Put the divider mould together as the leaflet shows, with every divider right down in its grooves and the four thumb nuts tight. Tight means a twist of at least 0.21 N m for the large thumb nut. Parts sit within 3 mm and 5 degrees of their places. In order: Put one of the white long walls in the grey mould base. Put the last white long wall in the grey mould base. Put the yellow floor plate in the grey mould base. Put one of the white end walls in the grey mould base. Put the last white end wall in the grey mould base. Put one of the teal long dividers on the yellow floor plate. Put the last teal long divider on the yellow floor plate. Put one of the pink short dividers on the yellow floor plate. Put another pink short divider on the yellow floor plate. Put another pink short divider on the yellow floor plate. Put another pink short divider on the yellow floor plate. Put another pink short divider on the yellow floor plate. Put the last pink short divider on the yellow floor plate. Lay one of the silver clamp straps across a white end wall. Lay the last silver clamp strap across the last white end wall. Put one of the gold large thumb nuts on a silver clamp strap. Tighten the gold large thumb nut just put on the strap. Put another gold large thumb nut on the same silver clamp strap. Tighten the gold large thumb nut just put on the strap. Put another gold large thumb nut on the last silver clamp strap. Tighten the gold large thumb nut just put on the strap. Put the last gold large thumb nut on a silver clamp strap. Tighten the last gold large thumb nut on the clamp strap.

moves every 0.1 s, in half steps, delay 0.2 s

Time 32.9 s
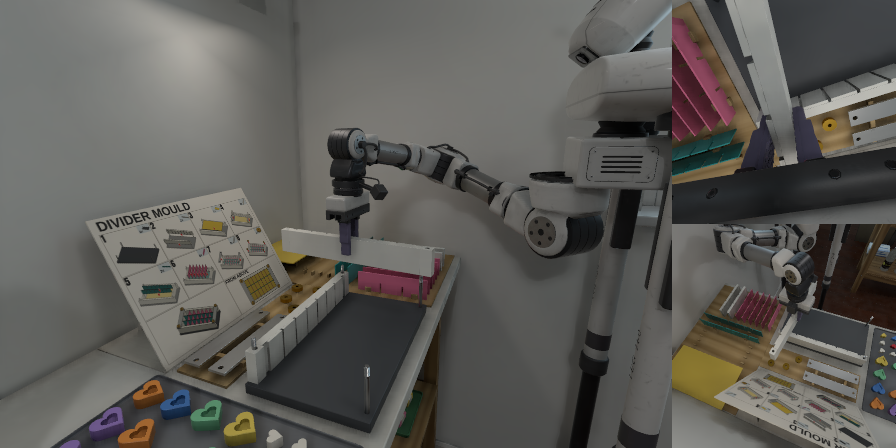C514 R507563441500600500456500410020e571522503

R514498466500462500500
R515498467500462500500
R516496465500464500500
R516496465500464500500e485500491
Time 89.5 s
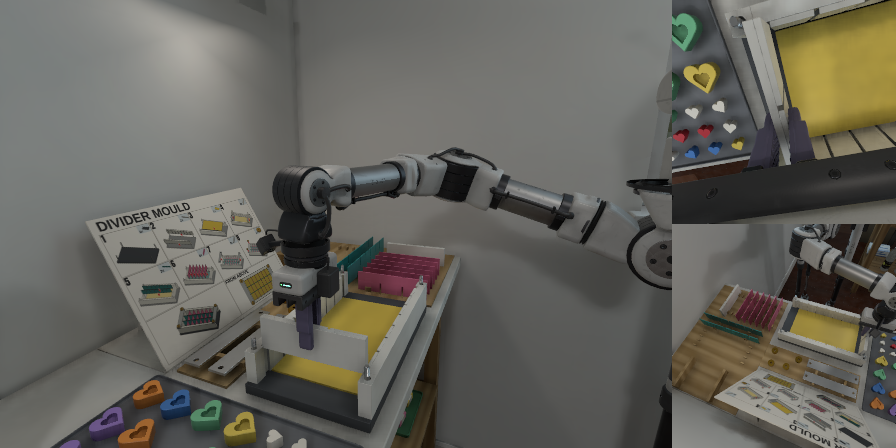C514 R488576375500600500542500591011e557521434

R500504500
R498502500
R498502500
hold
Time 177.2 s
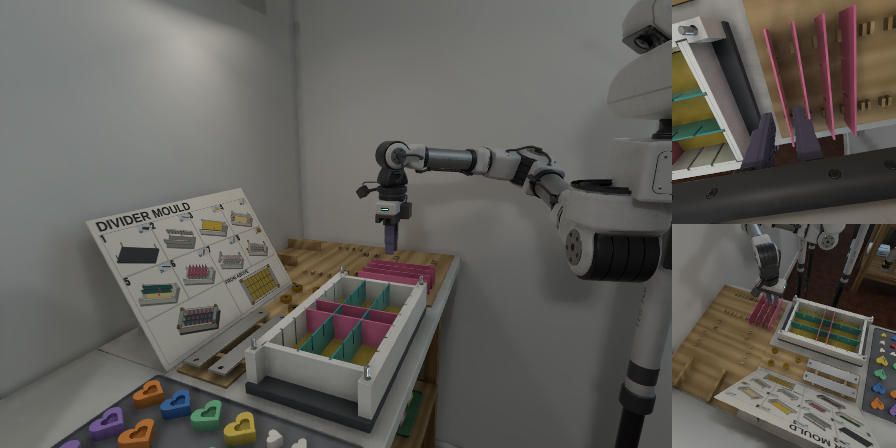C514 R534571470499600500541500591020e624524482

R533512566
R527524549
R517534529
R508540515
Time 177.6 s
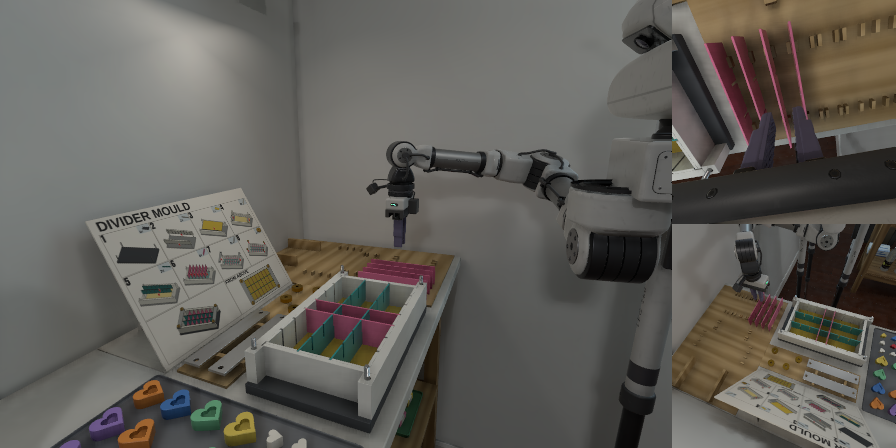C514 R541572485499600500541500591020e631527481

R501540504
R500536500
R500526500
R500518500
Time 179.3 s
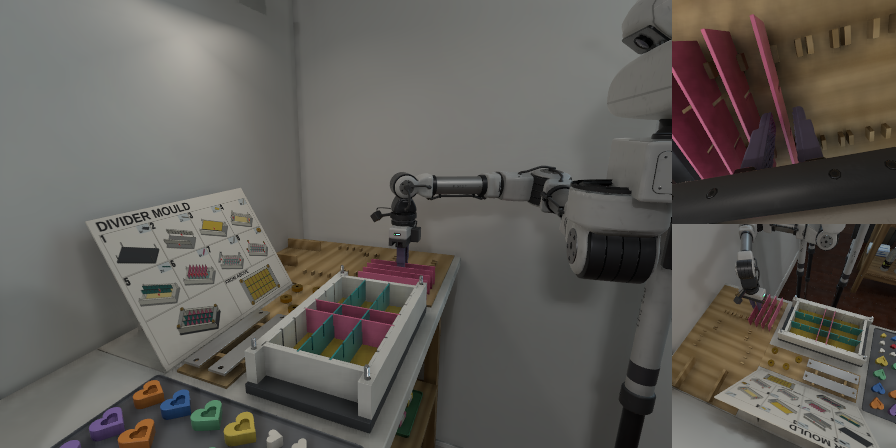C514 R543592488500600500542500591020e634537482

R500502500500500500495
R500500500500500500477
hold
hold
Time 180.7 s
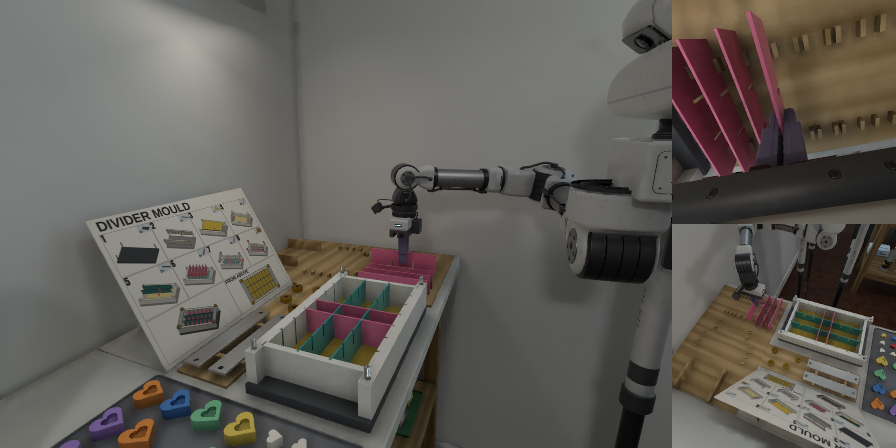C514 R543583488500600500542500591002e633533482

R500440498
R496450493
R491464480
R478480460
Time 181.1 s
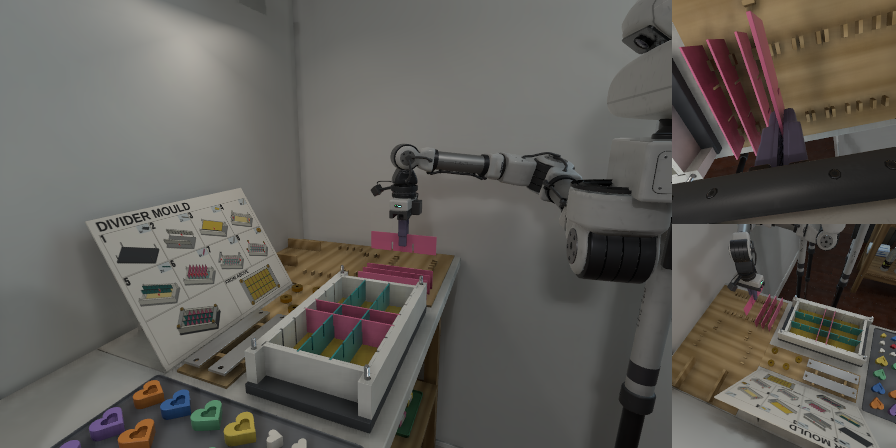C514 R543571487500600500542500591002e632527481

R466490440
R458496424
R458500416
R458500414
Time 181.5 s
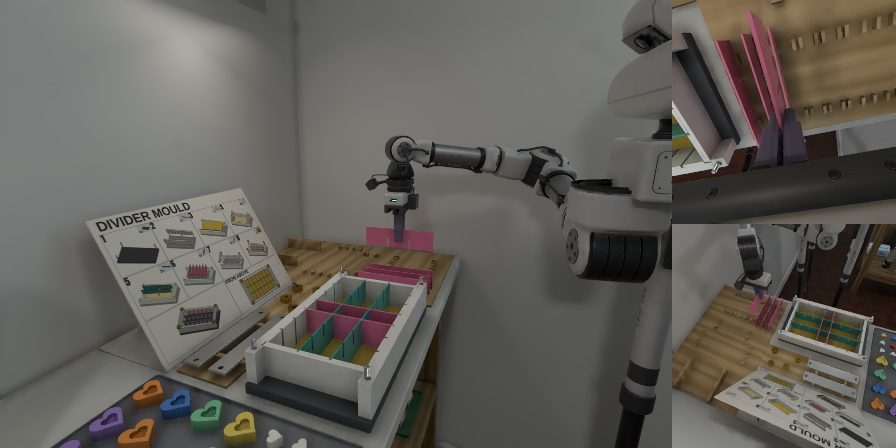C514 R536568474500600501542499591002e626523481

R458500414
R460502413
R461504411
R464504412
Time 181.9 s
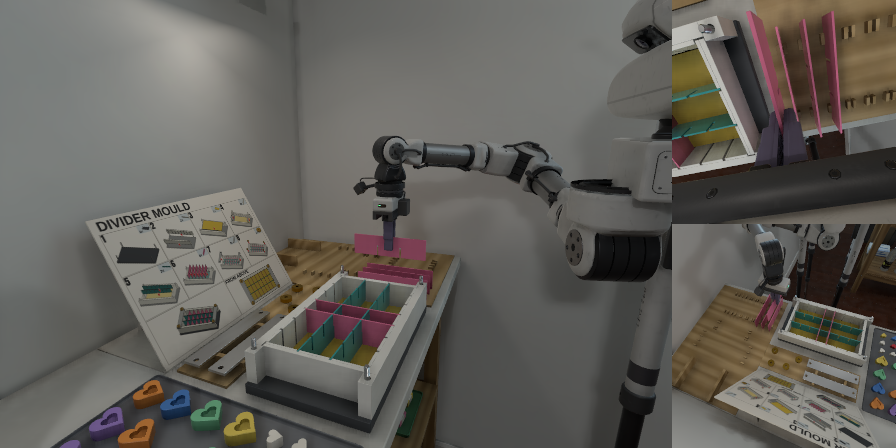C514 R528568458500600501542499591002e615520481

R462500413
R459498411
R455496410
R455496410e419490483
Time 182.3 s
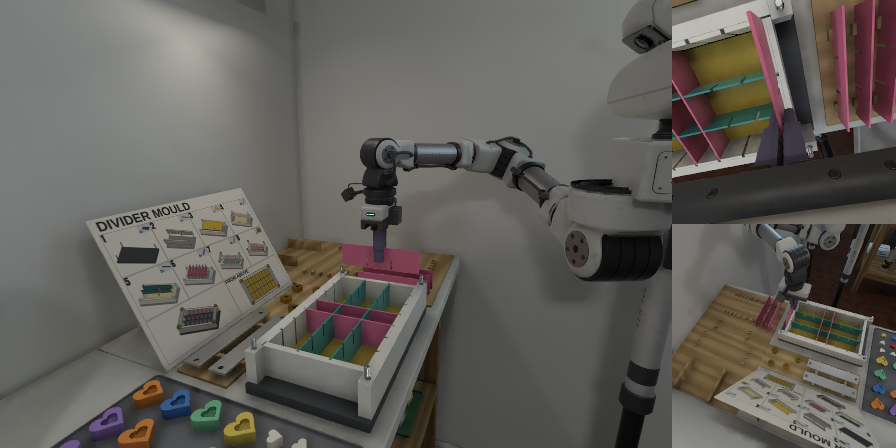C514 R520568440500600501542499591002e601516479

R457498412498498500500
R460500413e417508480
R460500413e412520477
R460500415
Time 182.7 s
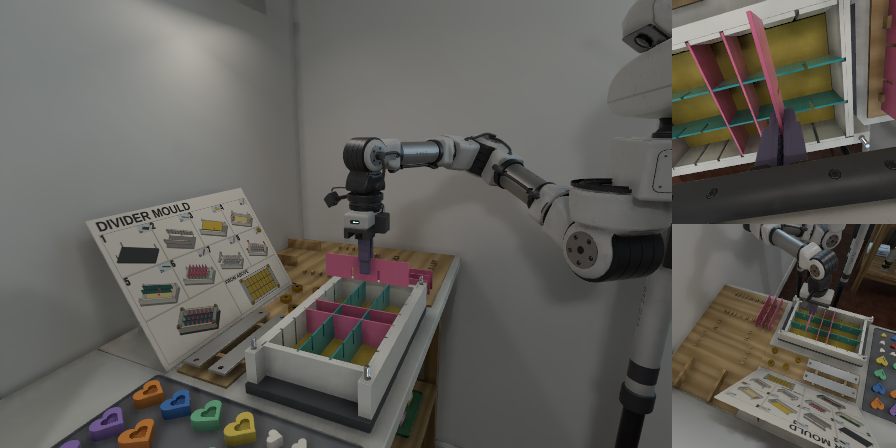C514 R511568421500600500542500591002e584515475

R462502421
R466502430
R470502437
R475504451
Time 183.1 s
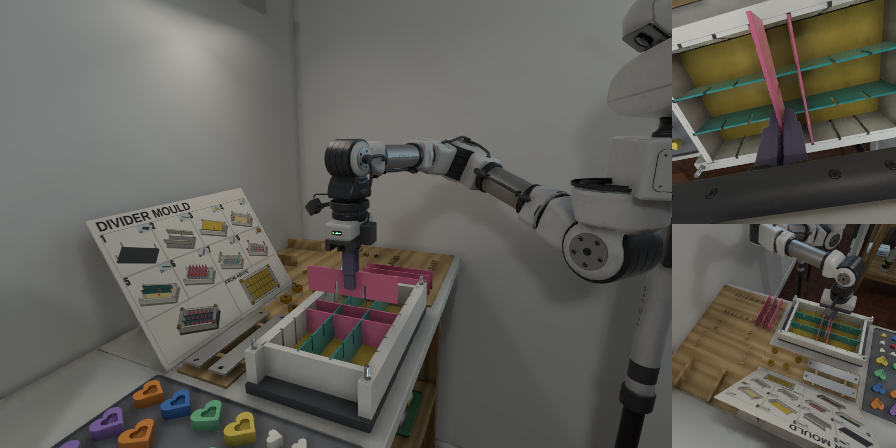C514 R504568405500600500542500591002e568515468

R482506459
R487508472
R492514484
R496518491
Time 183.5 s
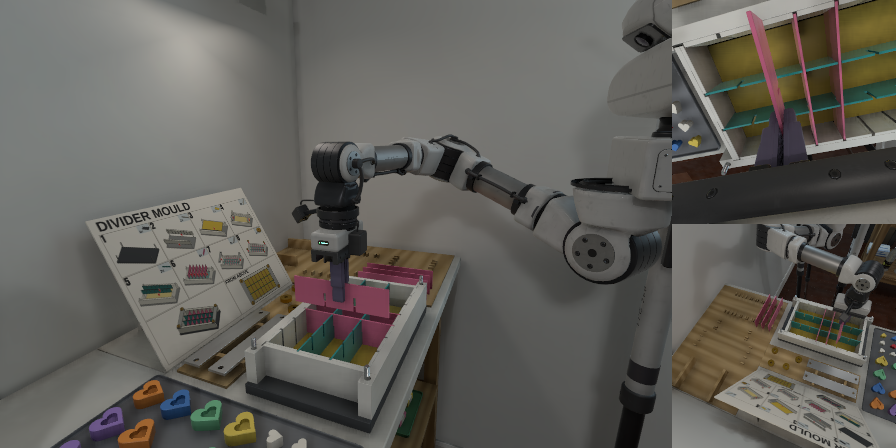C514 R500569396500600500542500591002e561515463

R499520494
R500520498
R498518500
R499510502
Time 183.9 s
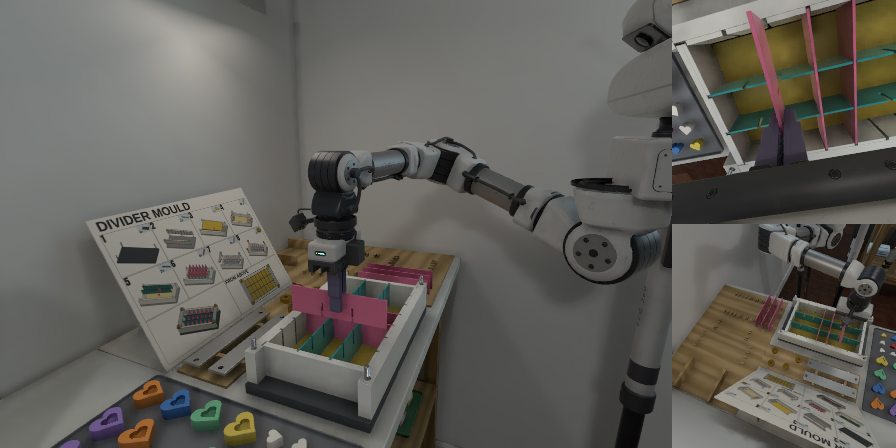C514 R499573395500600500542500591002e559516462

hold
hold
hold
R500506502e499508502
R501510504502500500500
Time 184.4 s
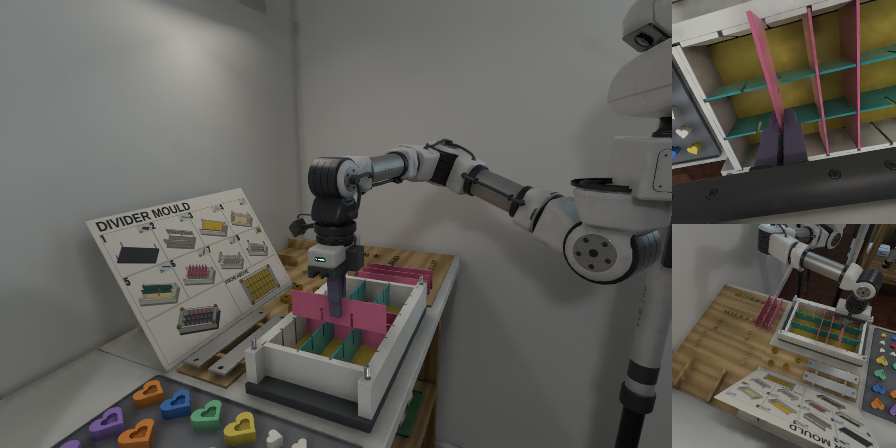C514 R499575395500600500542500591002e559517462

R501510504
R500508500
R502508500
R502508500
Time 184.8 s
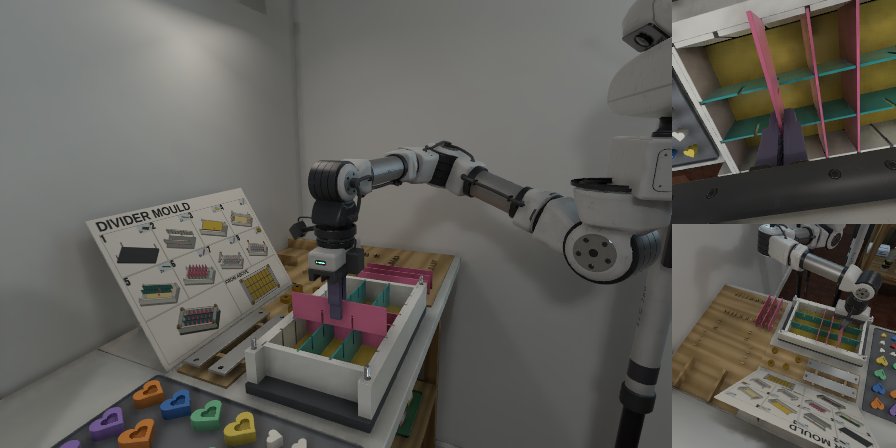C514 R499576396500600501542499591002e559518463

R500508500
R500508500
hold
hold
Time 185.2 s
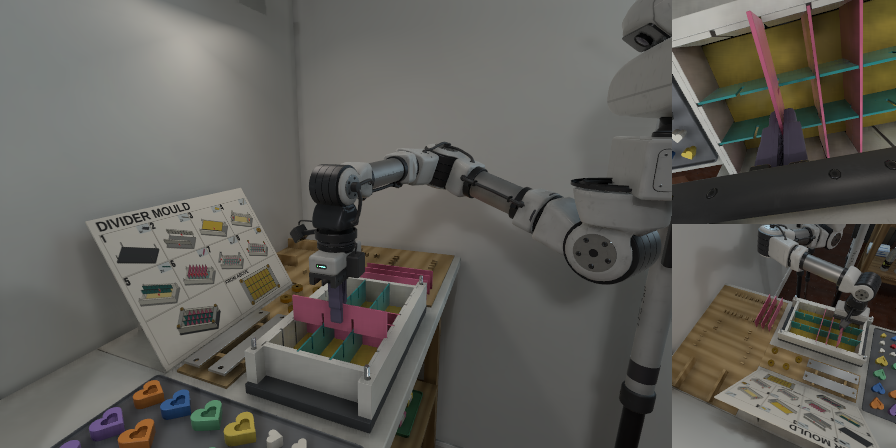C514 R499578396500600501542499591002e559519463

hold
R498508500
R498516500
R498520499
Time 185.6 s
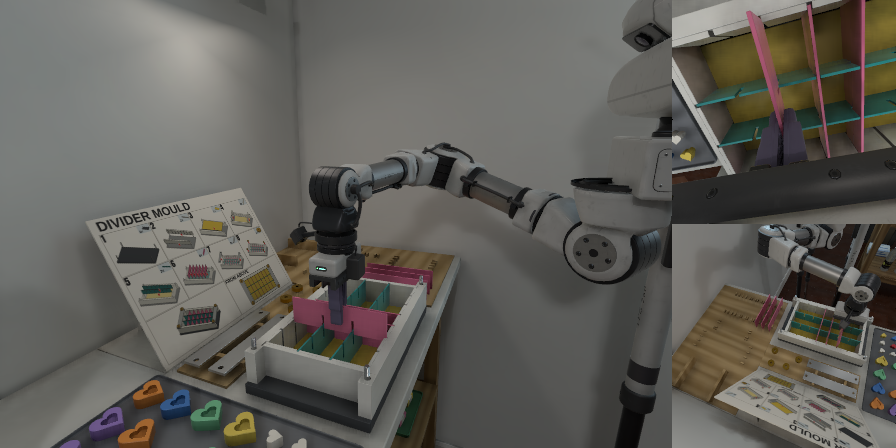C514 R499579396500600501542499591002e559519463

R500518498
R500514498
R500510500
R500506500
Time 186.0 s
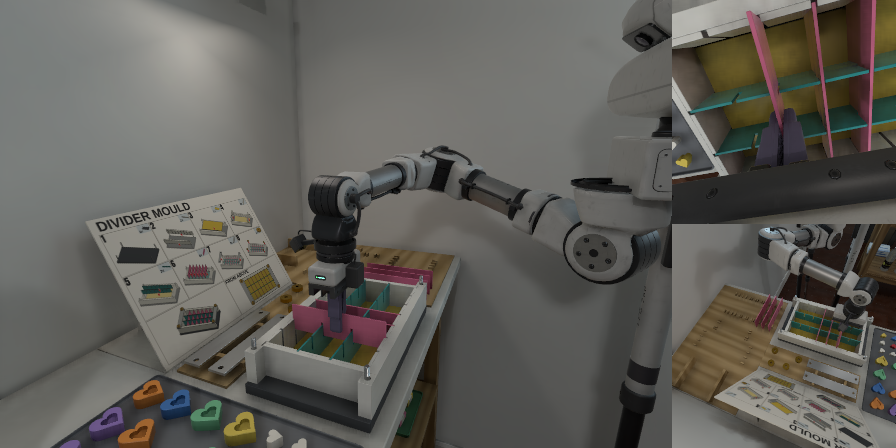C514 R499583395500600501542499591002e558521463

R500506500
R500506500
R500506500
R500504500
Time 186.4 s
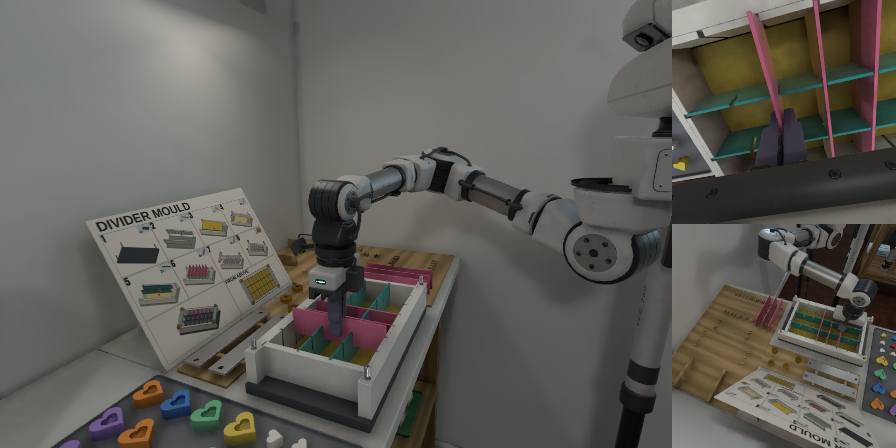C514 R499584395500600501542499591002e558521463

hold
hold
hold
R500506502
R500512502
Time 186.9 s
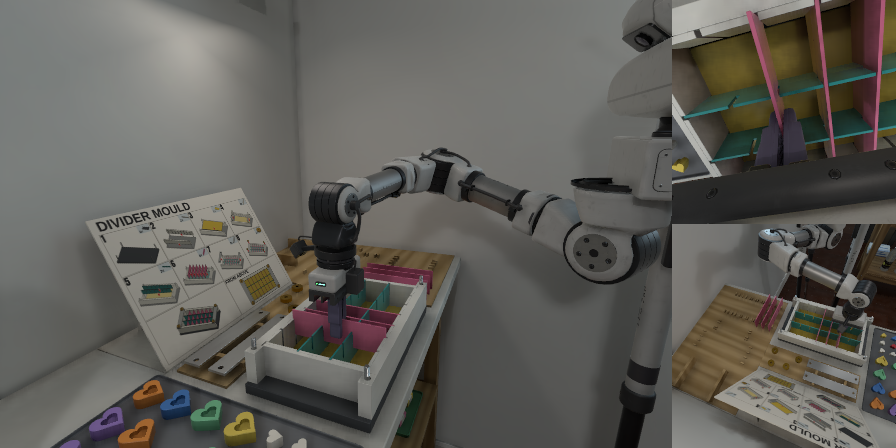C514 R499584395500600501542499591002e558521463

R500518500
R500518500
R498518500
R498514500
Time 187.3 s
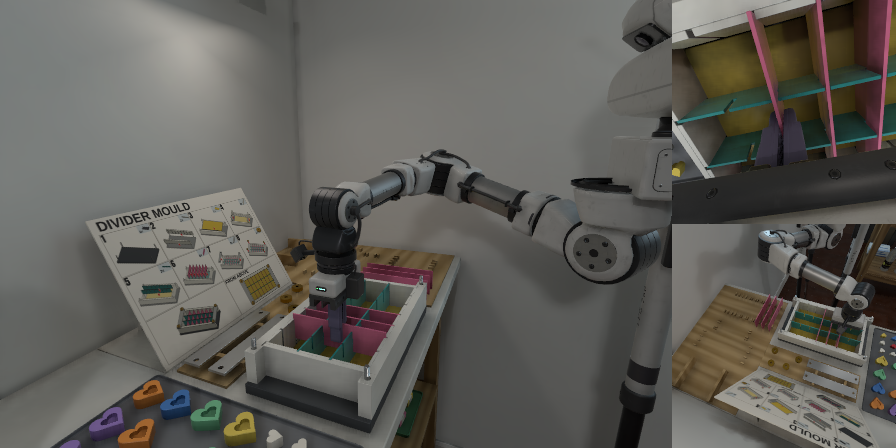C514 R499588396500600501542499591002e558523464

hold
hold
R500502500500500500518
R500500500
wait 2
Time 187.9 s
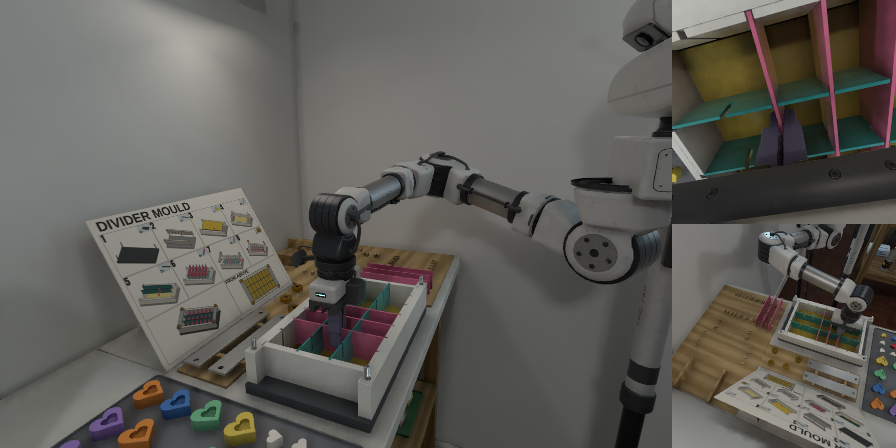C514 R499589396500600501542499591002e557524464

hold
hold
hold
hold
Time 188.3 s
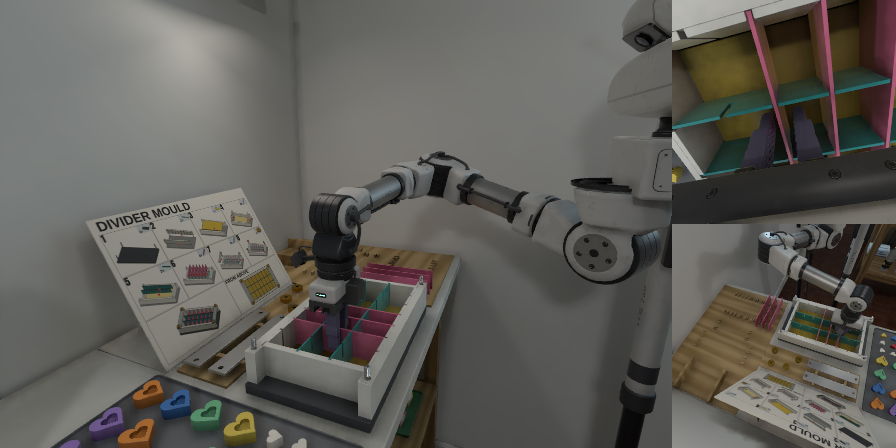C514 R499589396500600501542499591020e557524464

R502486500
R502472500
R501456498
R501446498
R505438503
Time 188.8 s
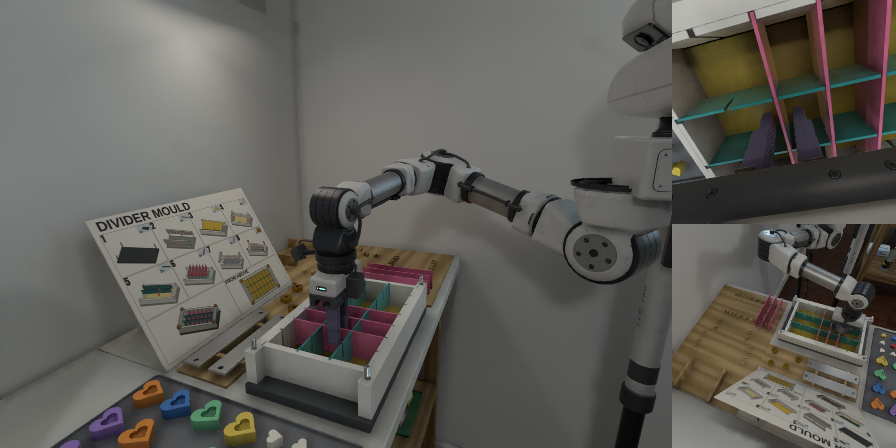C514 R499584395500600501542499591020e558521463

R508438515
R520454538
R530474561e557502537
R538492577
